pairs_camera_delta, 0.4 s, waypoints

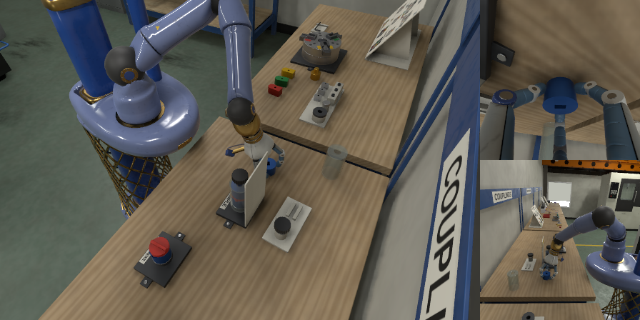R 94 20 988, 36 59 72, 39 -80 46, 46, tips 0 -33 146, 29 17 146, -24 14 146. Base. Camera 783, -1 -66 -75

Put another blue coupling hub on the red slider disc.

position x=-21 y=-26 z=-30 rotation rx=+0.0 ry=+0.4 rz=-0.4 grip=-15 thumb thumb_x=+0 thumb_y=+8 thumb_z=-2 index index_x=-11 index_y=-6 index_z=-4 middle middle_x=+10 middle_y=-5 middle_z=-4 | base forward=+0 left=-1 turn_left=+0.0
